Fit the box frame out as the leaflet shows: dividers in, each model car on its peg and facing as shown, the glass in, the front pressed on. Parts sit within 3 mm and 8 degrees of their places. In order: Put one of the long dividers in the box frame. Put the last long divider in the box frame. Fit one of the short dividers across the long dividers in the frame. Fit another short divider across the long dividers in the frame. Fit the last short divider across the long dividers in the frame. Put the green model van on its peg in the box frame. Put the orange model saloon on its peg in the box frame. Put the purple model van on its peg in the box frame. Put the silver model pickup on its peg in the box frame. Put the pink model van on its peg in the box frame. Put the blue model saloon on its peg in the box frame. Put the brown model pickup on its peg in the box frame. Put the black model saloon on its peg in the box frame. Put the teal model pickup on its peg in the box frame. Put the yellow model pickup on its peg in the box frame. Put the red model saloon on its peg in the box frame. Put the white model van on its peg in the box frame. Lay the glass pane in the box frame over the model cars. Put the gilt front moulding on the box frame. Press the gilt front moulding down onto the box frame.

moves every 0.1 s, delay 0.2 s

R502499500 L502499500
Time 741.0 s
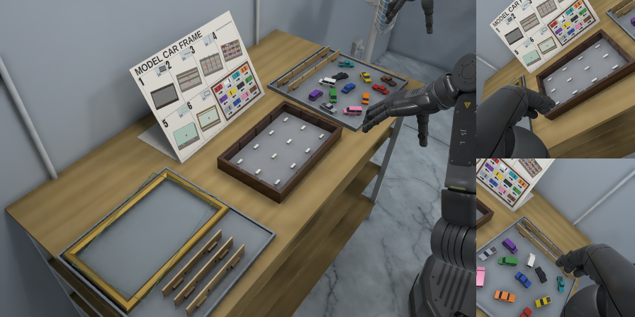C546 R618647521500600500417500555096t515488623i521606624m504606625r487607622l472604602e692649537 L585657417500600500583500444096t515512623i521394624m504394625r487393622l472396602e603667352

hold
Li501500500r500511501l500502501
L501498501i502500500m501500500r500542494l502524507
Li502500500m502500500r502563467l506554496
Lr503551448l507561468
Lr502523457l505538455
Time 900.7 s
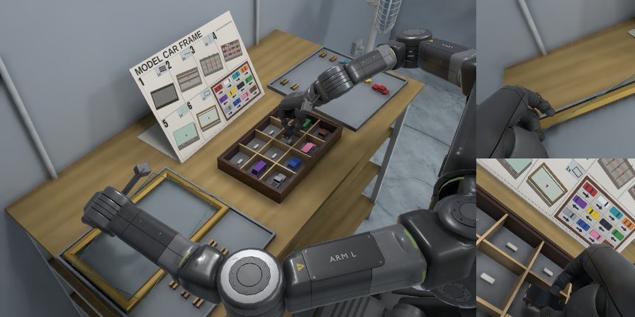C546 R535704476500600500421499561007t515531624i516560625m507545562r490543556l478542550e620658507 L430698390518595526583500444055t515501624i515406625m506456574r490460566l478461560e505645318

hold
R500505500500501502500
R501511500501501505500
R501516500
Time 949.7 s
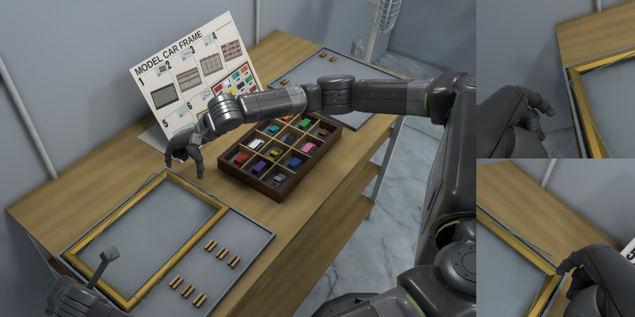C546 R462703433492599485410500544055t515499624i515594626m506544574r490540566l479539560e561664462 L419710347513595528590500456055t515501624i515405625m506456574r490460566l478461560e503651288

R501508500
R501507500
R501506500
R501504500
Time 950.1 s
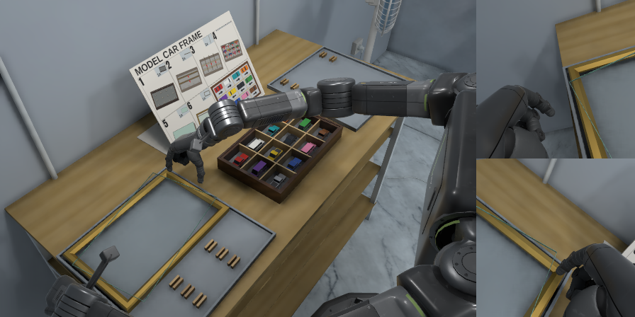C546 R461707433492598485410500544055t515499624i515594626m506544574r490540566l479539560e561666461 L419710347513595528590500456055t515501624i515405625m506456574r490460566l478461560e503651288

R501503501
R501503501
R502502500
R502500500
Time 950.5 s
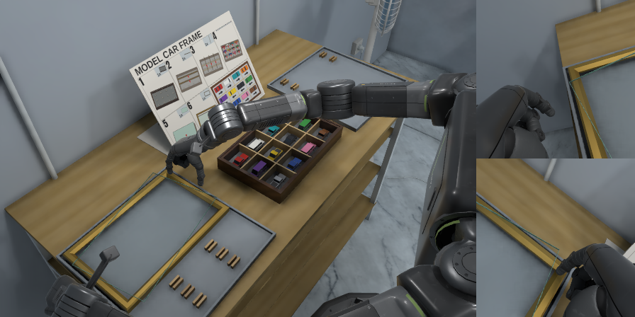C546 R461709433492598485410500544055t515499624i515594626m506544574r490540566l479539560e561667461 L419710347513595528590500456055t515501624i515405625m506456574r490460566l478461560e503651288

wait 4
L502498501
hold
L502498501
hold
hold
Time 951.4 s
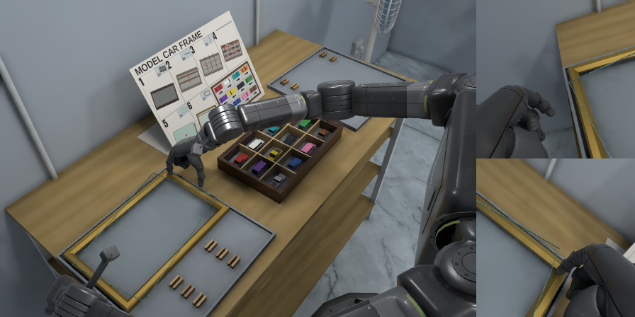C546 R461709433492598485410500544055t515499624i515594626m506544574r490540566l479539560e561667461 L419710348513595528590500456055t515501624i515405625m506456574r490460566l478461560e503651288

R501504499 L501500501
R500508498 L501502501
R499508496498499500500 L501503501
R498502494497499501500 L501503501
R498499493496500502500 L502502501
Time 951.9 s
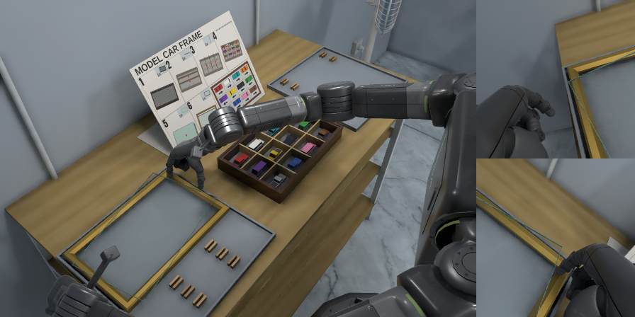C546 R461712432492598484410500544055t515499624i515594626m506544574r490540566l479539560e561668459 L419711348513595528590500456055t515501624i515405625m506456574r490460566l478461560e503652289

R497499491496500502500 L502502501
R497500491496500502500 L501502500
R497500491496500502500 L501502500
R497501492497500502500 L501502500
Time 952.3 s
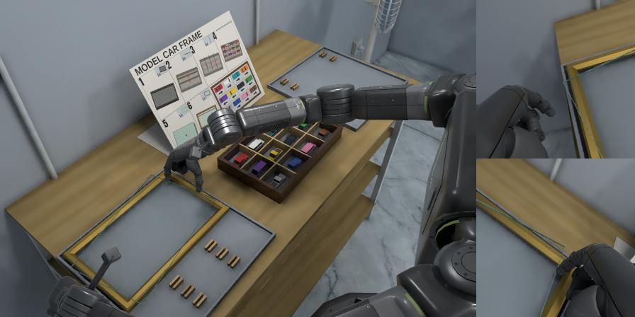C546 R459712429490597479410501544055t514499624i515595626m506544574r490540566l479539560e561669458 L419713348513595528590500456055t515501624i515405625m506456574r490460566l478461560e503653289

R497503492497500502500t502500500 L502502500
R497504492496500502500i500499499 L502502501
R498504493496500502500 L502502501
R498502493t501501501 L503501504
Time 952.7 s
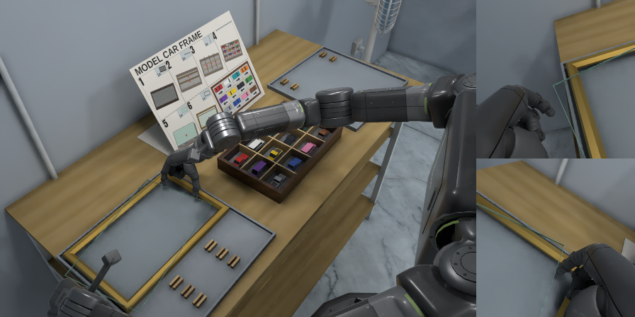C546 R458713425488596474410501544055t515499624i515594625m506544574r490540566l479539560e560671456 L419714348513595528590500456055t515501624i515405625m506456574r490460566l478461560e503653289

R498501493i500501501 L504499507
R497499493t503501501 L505498508
R498498493 L505498509
R498496493t504500500i502499500 L505496508
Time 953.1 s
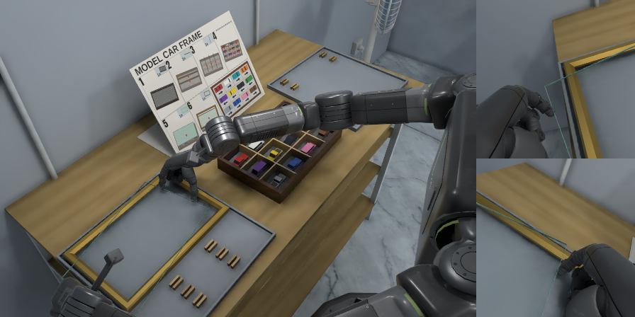C546 R457714424487595472410501544056t512499625i514594625m506544574r490540566l479539560e560671455 L420715349513595528590500456055t513501624i514405625m506456574r490460566l478461560e503654290

R499493494t504500500i502499500m500500499l500500499 L504492507t504500500i502501500
R499487495r500500499e497493501 L503487506t506500500
R500483495m500500498e497491502 L503484506t507500501i504501501e498491500
R501485495t505501501 L504486506t508500501
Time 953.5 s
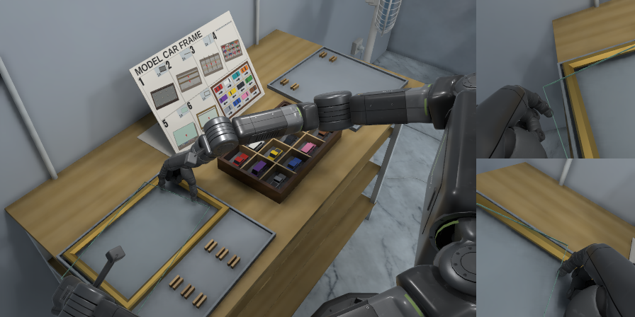C546 R456713423488595473410501544056t510498624i512594625m506544574r490540565l478539559e559670454 L420713349513595527590500457055t511501624i512405625m506456574r490460566l478461560e503653289

R501491495 Lt509500501i505501501
Lt509500500
Lt505500500i502501500r500500499l501500499
Lt503499500m500500499
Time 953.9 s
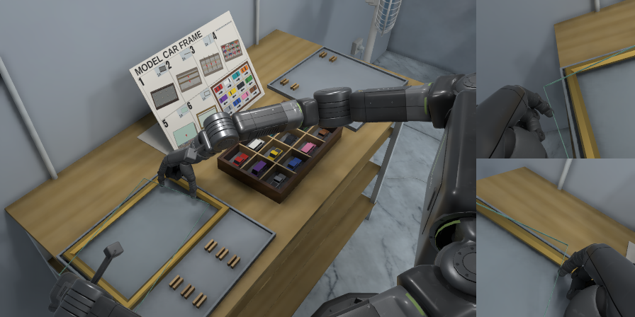C546 R456710423487595473410501545055t509499624i512594625m506544572r490540565l478539559e559669455 L420710349513595527590500457055t512501624i514406625m506456574r490460566l478461560e503650288

R500492495 L504493508i501502500
R500487495 L504488507r500500499l500500499
R503480498 L507481509i502501501m500500499
R509474502499500501500 L511476514
R519476510 L519477522501503500500
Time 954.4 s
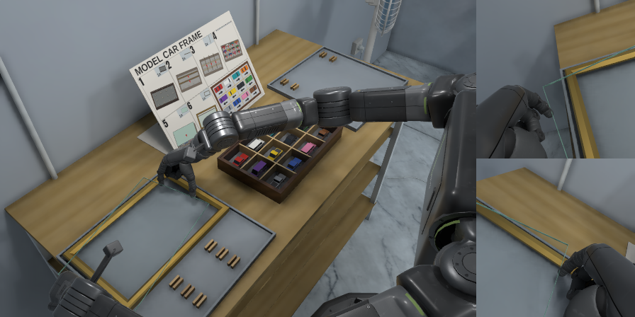C546 R456709423487595473411501545055t509499624i512594625m506544572r490540565l478539559e559668455 L420709349513595527590500457054t510501624i512406625m506456573r490460565l479461559e503650288

R530483519499501501500 L528484532
R538492526499502501500 L536492540500504499500t505499501
R541496529e534504535 L539495543500504499500e499493501
R542496529499501500500 L539496542501504499500e498493503
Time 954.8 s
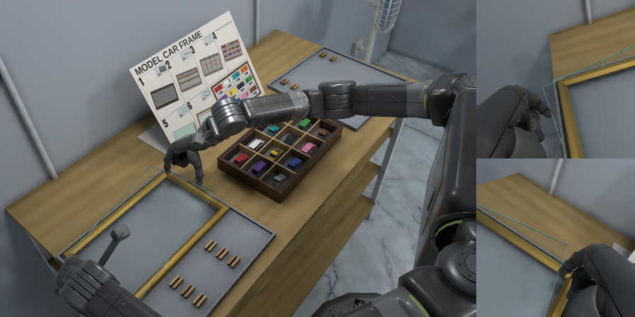C546 R463702428487595473411500546055t510499624i512594625m506544572r490540565l478539559e563668463 L426702355513595527589500455054t510500624i512405625m506456573r490460565l479461558e504646285

R542496529499502500500 L539497542501504500500
R542496528499502500500 L539498542501504500500
R542497529500502500500 L540497543501504499500
R542497529500502500500 L540496543501504499500
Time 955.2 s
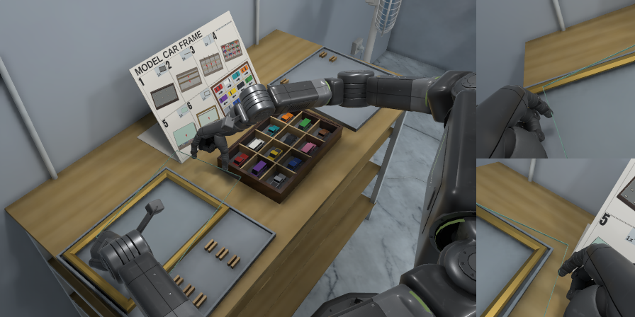C546 R481701443485595473413501550055t509499624i512594625m506544572r490540565l478539559e582670480 L441702371515595526587500451054t510500624i512405625m506456573r490460565l479461558e503644285

R542497529499502500500 L540496543
R542497529499501500500e545490522 L540497542501504500500e494498520
R541497529499501500500e546486520 L540498542501504500500
R542497529499502500500 L540497542501504499500
